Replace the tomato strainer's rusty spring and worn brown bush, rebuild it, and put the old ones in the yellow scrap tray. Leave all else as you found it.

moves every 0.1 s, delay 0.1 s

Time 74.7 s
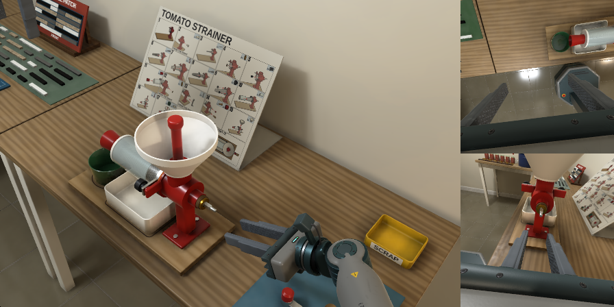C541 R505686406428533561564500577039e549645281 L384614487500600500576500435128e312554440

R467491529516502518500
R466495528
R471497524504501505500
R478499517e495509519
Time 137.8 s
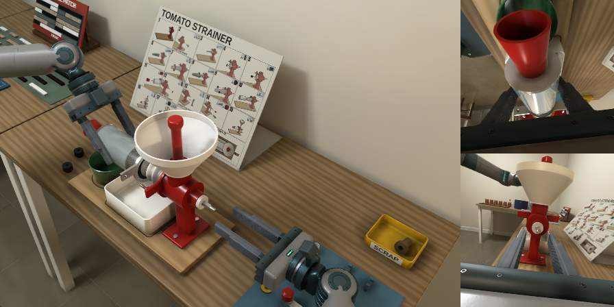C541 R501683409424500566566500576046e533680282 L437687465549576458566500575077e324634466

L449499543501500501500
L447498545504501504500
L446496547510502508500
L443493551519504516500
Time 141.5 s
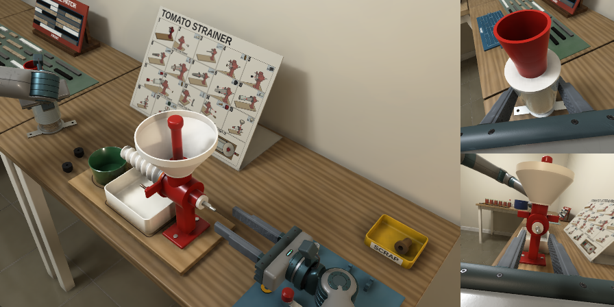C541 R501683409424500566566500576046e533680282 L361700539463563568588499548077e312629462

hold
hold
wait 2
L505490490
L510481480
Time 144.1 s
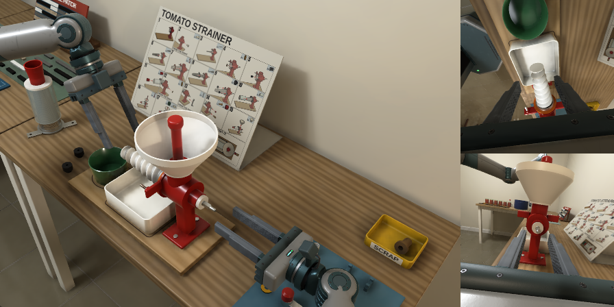C541 R501683409424500566566500576046e533680282 L442674459539586467569497573072e333630469

L540527466
L533531471494498495503
L524529478
L517523484499499499496
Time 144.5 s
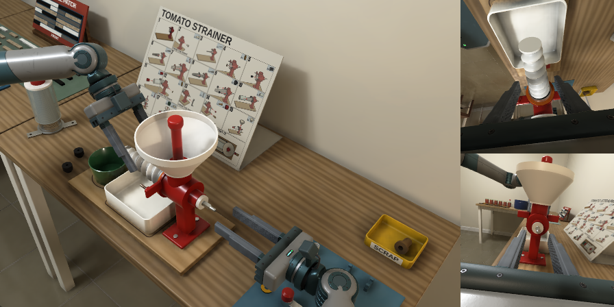C541 R501683409424500566566500576046e533680282 L457681448549576456566500575075e339639469

L509514490
L504507494500500499460
L501502497500500499460
L500501499500500500490
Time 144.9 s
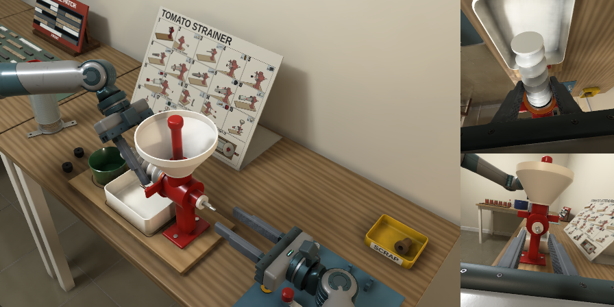C541 R501683409424500566566500576046e533680282 L461687444550575456566500575051e342642468

L500501499500500500490
L500501499500500500490
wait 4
L494499503502500501500
L488499509502500502500
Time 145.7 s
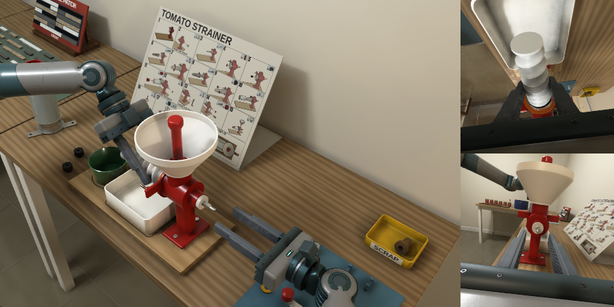C541 R501683409424500566566500576046e533680282 L461687444550574456566500575051e342643468

L480498516503500503500
L473498521
L468498526
L464499530
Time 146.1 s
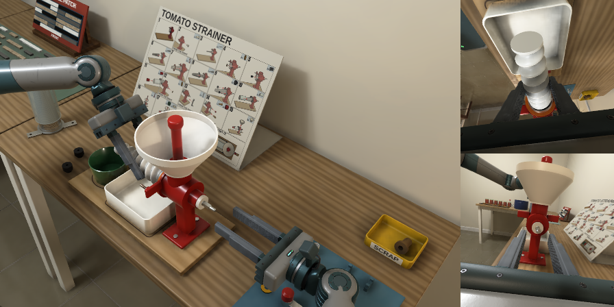C541 R501683409424500566566500576046e533680282 L456687449549577458566500575051e339641468

L461499533501500501500
L460498536503501502500
L455496541510503508500e484480500
L451494548518504515500
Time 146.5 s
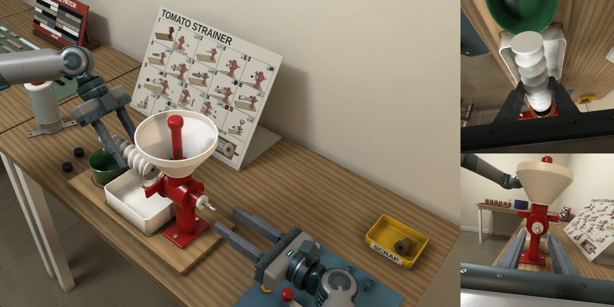C541 R501683409424500566566500576046e533680282 L444687460547578459566500575051e330639467

L446491555527506522500
L443488561532507526500
L440485565535508528500
L440484567537508530500
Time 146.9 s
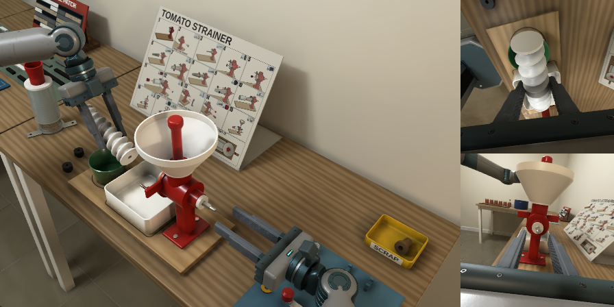C541 R501683409424500566566500576046e533680282 L427685477527594480571495570051e327631468

L441488569537507530500e509478504
L445494569538507530500e512483504
L449505570538507530500e511494503
L454515570538508530500e513502503
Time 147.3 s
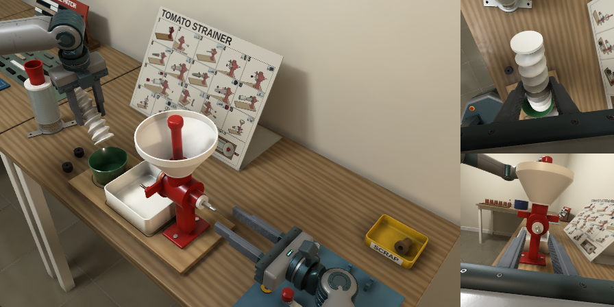C541 R501683409424500566566500576046e533680282 L409683498496598517579493561051e328623469

L459522568537508530500e515509503
L463524564535508528500
L471521554530507524500
L478516541524506518500
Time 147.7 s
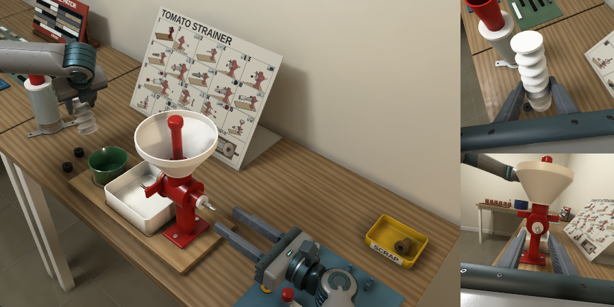C541 R501683409424500566566500576046e533680282 L396690520470579553585497552051e332625469

L486509525516504512500
hold
hold
hold
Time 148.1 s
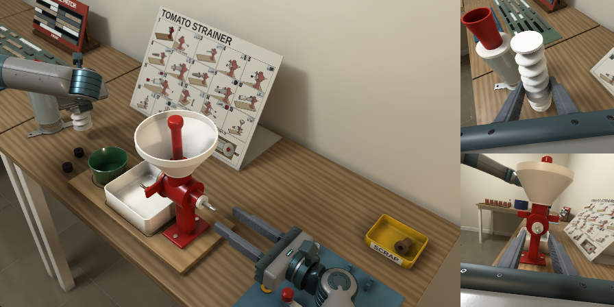C541 R501683409424500566566500576046e533680282 L391693528463565567587500549051e334629470

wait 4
L499499499
hold
hold
L499511499
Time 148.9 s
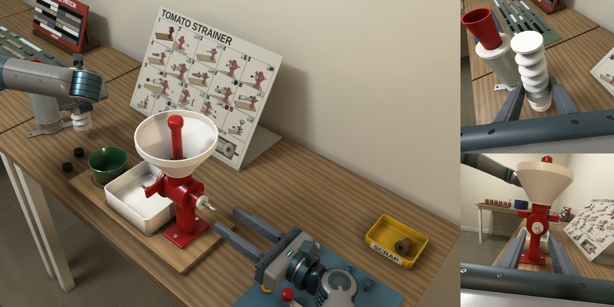C541 R501683409424500566566500576046e533680282 L391694528463564567588500548051e335629470

L499522499501500500500
L500528500502500500500
L500527500e509512500
L500521499
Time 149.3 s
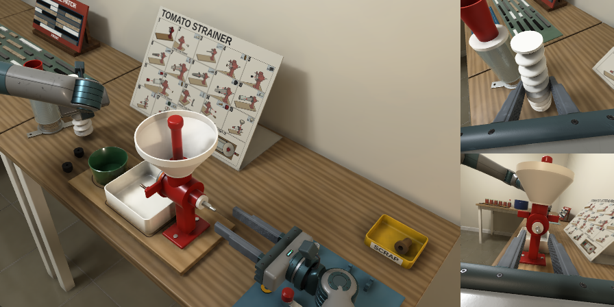C541 R501683409424500566566500576046e533680282 L391700528463563568587500549051e335632469

L500515499
hold
L500504498500500500520
hold
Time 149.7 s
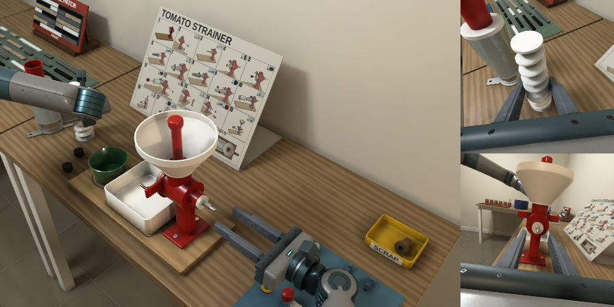C541 R501683409424500566566500576046e533680282 L391705529463563568587499549051e337634469

hold
hold
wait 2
L504490490
L510481479499500499503
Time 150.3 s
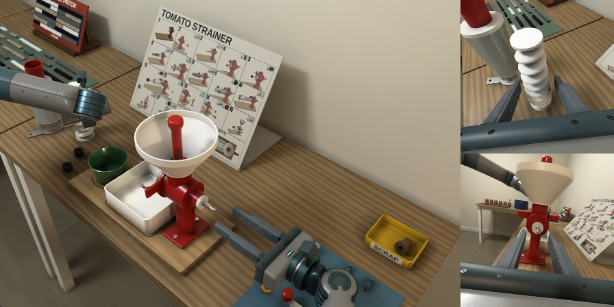C541 R501683409424500566566500576046e533680282 L391706528463563568587500549071e337634469

L519470466497500497500
L524466456493500494491
L528470451484499487500e500484502
L530478448475498480495e490484500
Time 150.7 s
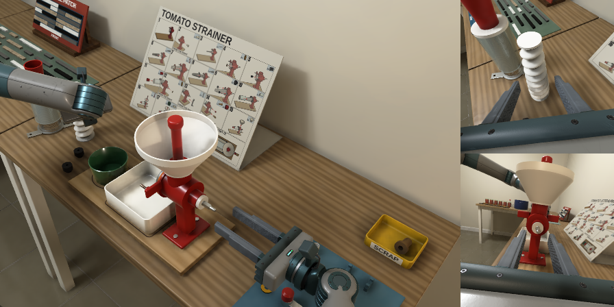C541 R501683409424500565565500576046e533680282 L396699520465566566588498548065e337632470

L531484448467497474500e482486498
L533487447463497471495e479488497
L534486446461497469500
L536484445461497468495
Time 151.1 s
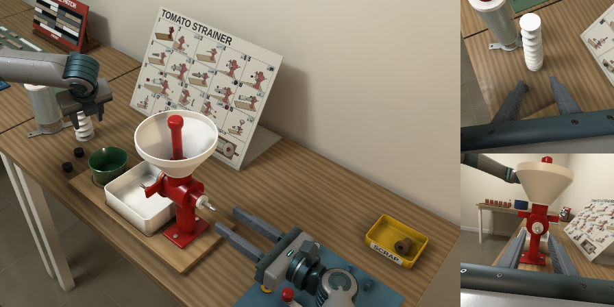C541 R501683409424500565565500576046e533680282 L405693504482589543585493552055e333627469

L537482445460497468500
L537481445460497468495
L539482447460497467500
L540485449460497467495
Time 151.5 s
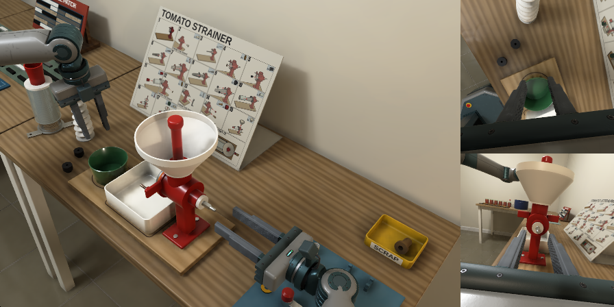C541 R501683409424500566566500576046e533680282 L416689487513599502581489558045e325627467

L542488452460497467500
L544491455460496468495
L545493458460496468500
L546494459460496468495e505546491
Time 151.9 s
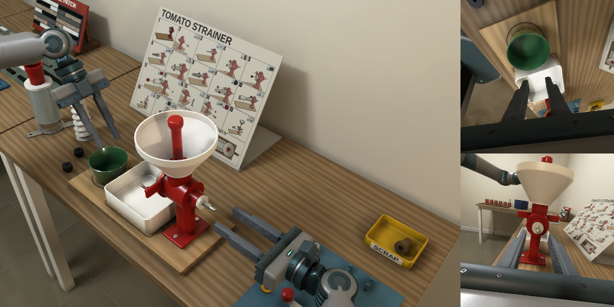C541 R501683409424500566566500576046e533680282 L429685471544582463575489565035e320635465

L545495461460496467500e511553489
L543495463461495468496e515561485
L542495465463495470500e522571480
L541495466467496473500e527581472
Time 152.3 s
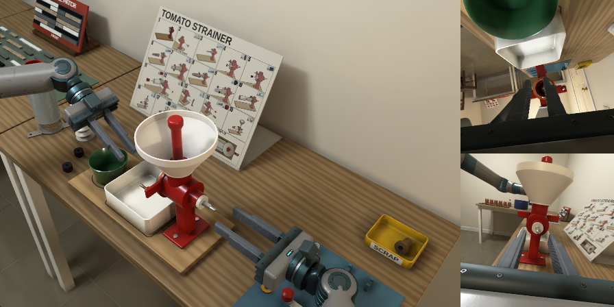C541 R501683409424500566566500576046e533680282 L443684458567541438570494571026e322649462

L540497467475497480500e530576470
L538498467484498487500e530565472
L536499468491498493500
L534499468
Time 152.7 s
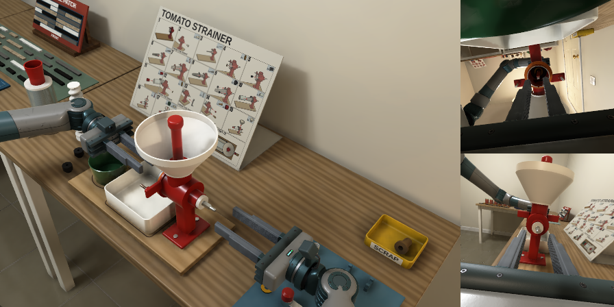C541 R501683409424500566566500576046e533680282 L456683448574505433567499575026e330672454

L529500474
L522499480
L513499487
L506499493500500500474
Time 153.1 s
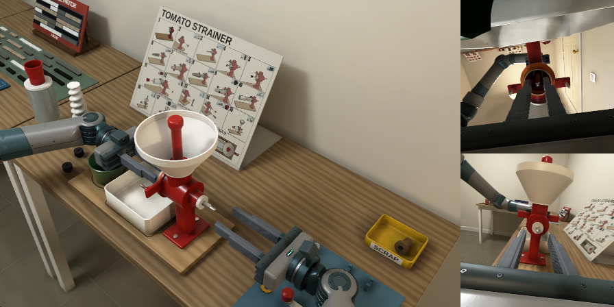C541 R501683409424500566566500576046e533680282 L466683440575500434566500575026e337679451

hold
hold
L499499498
hold
hold
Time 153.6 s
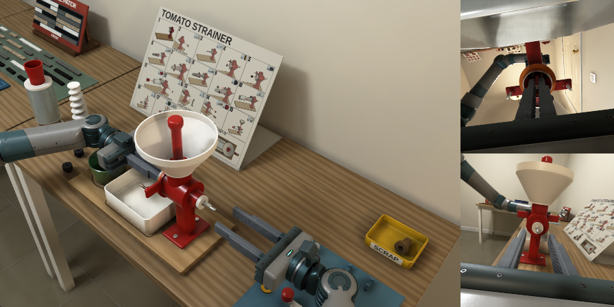C541 R501683409424500566566500576046e533680282 L467683438575500434566500575007e338680451

L495499502
L490499506
L486499510
L484499512
hold
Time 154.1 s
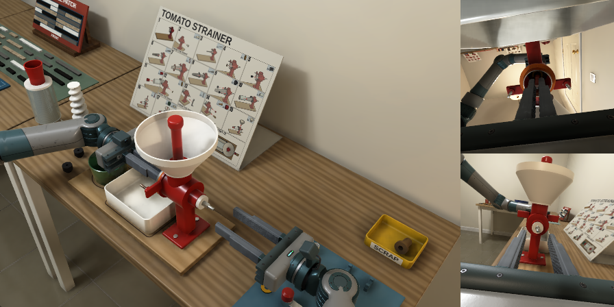C541 R501683409424500566566500576046e533680282 L466683440575500434566500575007e336679451

L494499504500500500519
hold
hold
L499499499
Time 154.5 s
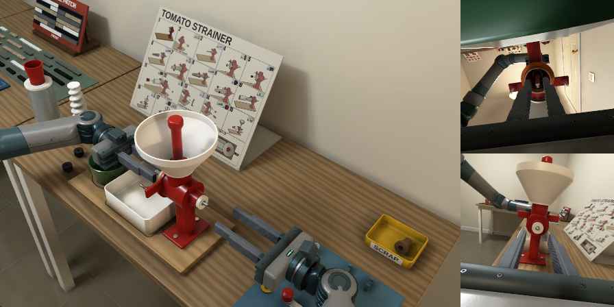C541 R501683409424500566566500576046e533680282 L463683442575500434566500575026e335679451

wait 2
L506500493
L513500488
L520500482
L521500481
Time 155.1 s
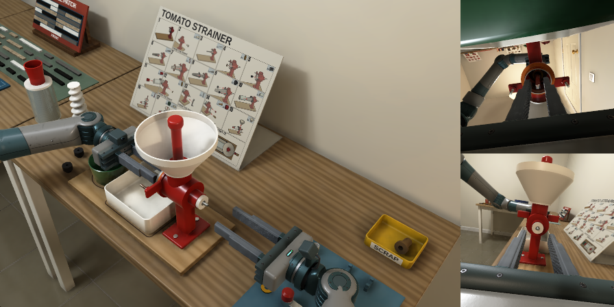C541 R501683409424500566566500576046e533680282 L464683441575500434566500575026e336679451

L519499482
L515499486
L509498491
hold
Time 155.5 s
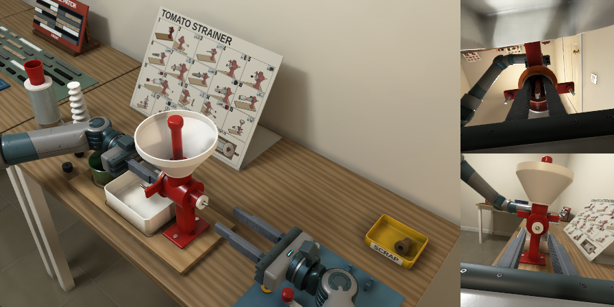C541 R501683409424500566566500576046e533680282 L471683435575500434566500575026e340681450

hold
hold
hold
L500499499500500500474
hold
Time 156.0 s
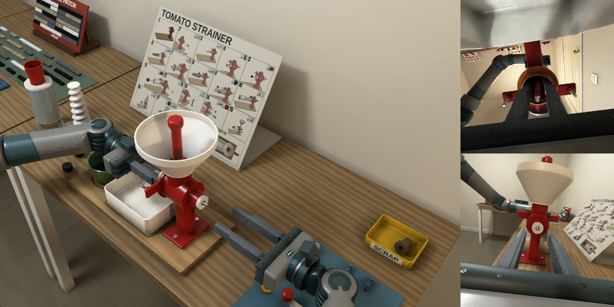C541 R501683409424500566566500576046e533680282 L472683434575500434566500575026e341682450

hold
hold
hold
hold
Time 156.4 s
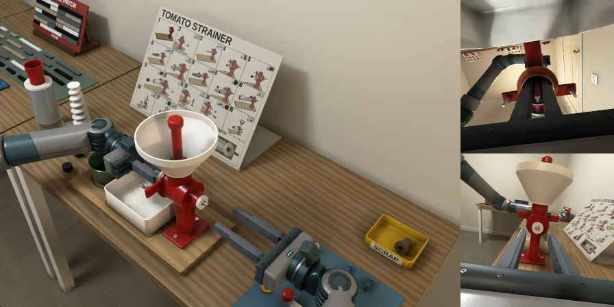C541 R501683409424500566566500576046e533680282 L472683434575500434566500575018e341682450

R494493491500500500497 L493499505
R488486481500500500493 L486499511
R480477470e505487468 L477499518e488492503
R472471464 L471499523e484490503
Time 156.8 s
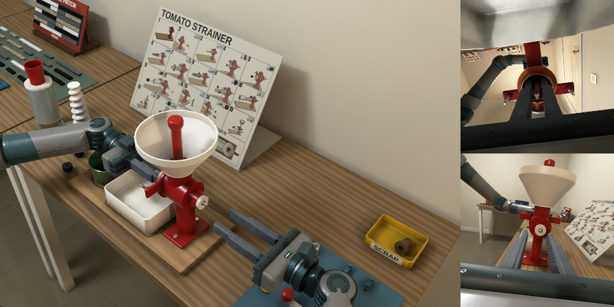C541 R499681406425500566566500575039e533680280 L470683436575500434566501575017e340681450

R461470471 L465499529
R451473484500500500496 L460499532
R443478500 L458498531e479494500
R441481511 L458494522e477497496
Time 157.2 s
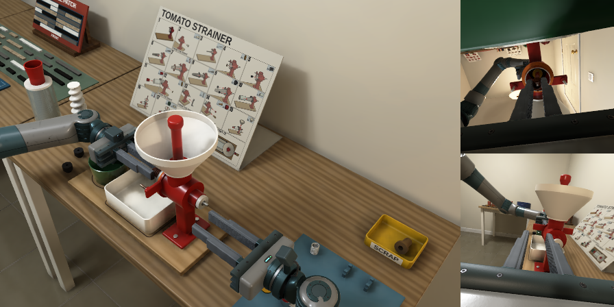C541 R487672398425500566566500575035e534675269 L459683445576500434566500576017e333678451

R448485515 L458483499
R459489513 L461472473
R474493507 L470466454
L483466444
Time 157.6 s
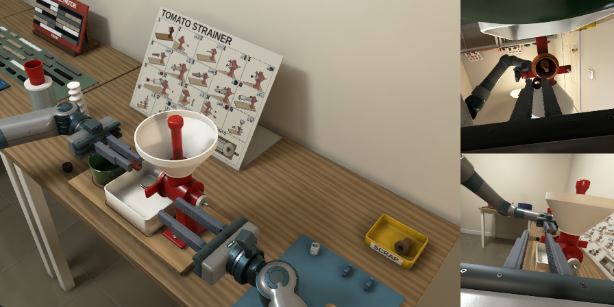C541 R472668403425500566566500575035e535675274 L447678445576500435565500576017e323676449

L503472440500501499500
L522479439
L537485439
L544489441
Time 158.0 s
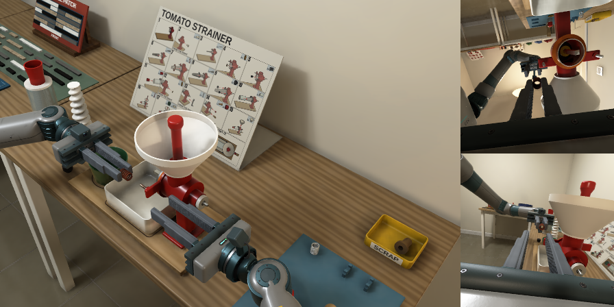C541 R469668403425500566566500575035e535676275 L448670427575500434566500575017e315673447

L541491450
L533493461
L521495475
hold
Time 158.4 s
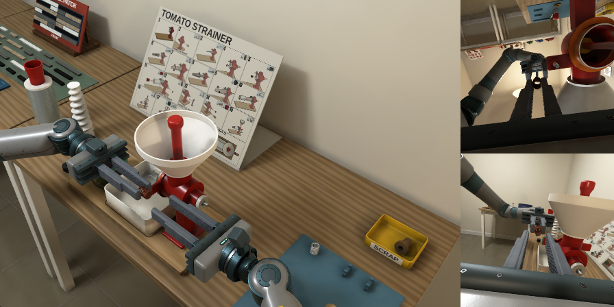C541 R470668403425500566566500575035e535676276 L460668412575500434566500575017e325678448

hold
hold
hold
R490499507
R482498514
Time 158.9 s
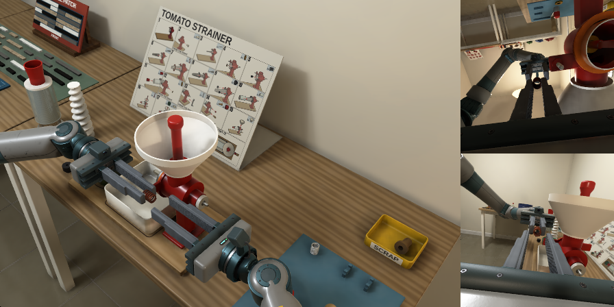C541 R470668403425500566566500575035e535676276 L462667410575500434566500575017e327678449

R478498517
R481498515
R488499509
hold
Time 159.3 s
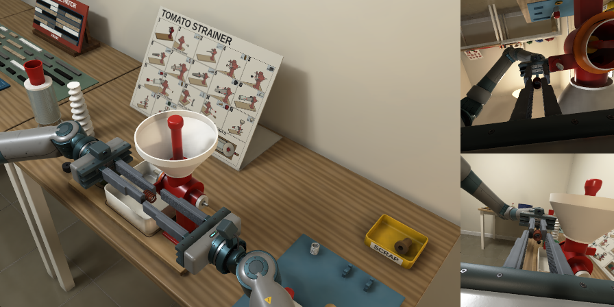C541 R464667408425500566566500575035e535677281 L462667410575500434566500575017e327678449

hold
hold
hold
R499499499500500500465
hold
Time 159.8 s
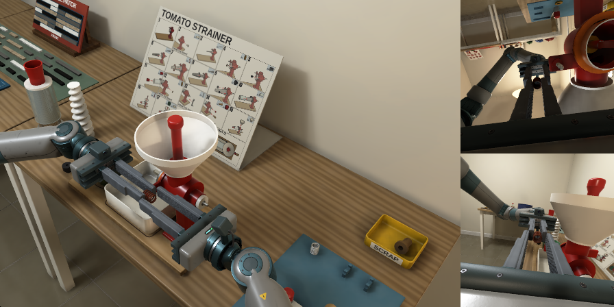C541 R463667409425500566566500575035e535677283 L462667410575500434566500575017e327678449

hold
hold
hold
hold
L500499500500500500517
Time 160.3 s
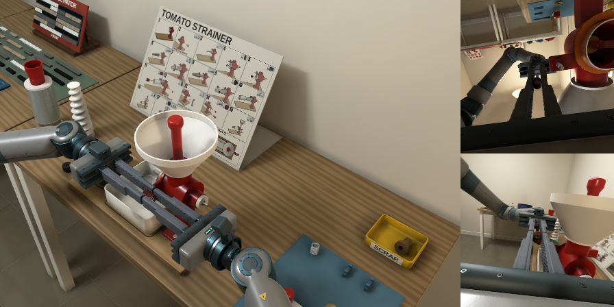C541 R463667409425500566566500575018e535677283 L462667410575500434566500575017e327678449

hold
hold
hold
R505499495 L495499502
R515499486 L488500508
